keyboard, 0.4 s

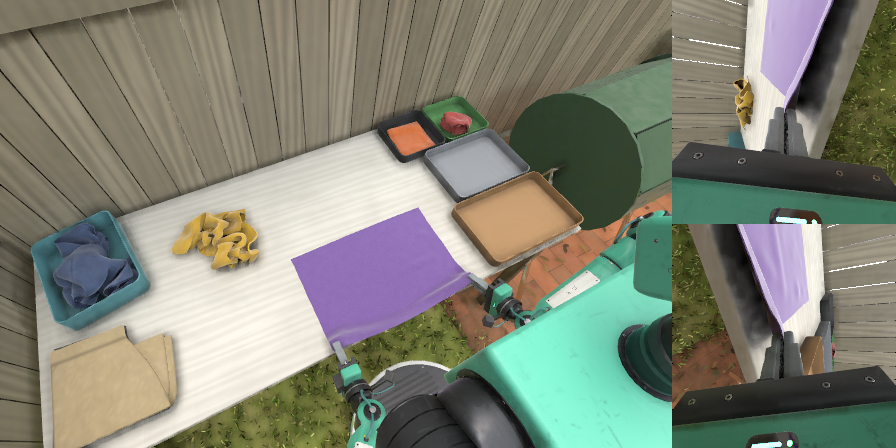R 442 1021 447, -47 35 81, -16 -93 32, 2. L 24 1019 238, -35 35 87, 15 94 -31, 2. Base. Camera 1067, 2 85 53, 100 -2 0

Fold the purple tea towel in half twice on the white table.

R> a9 r32 w24 k13 l6 x1 L> a12 r33 w23 k13 l7 x2
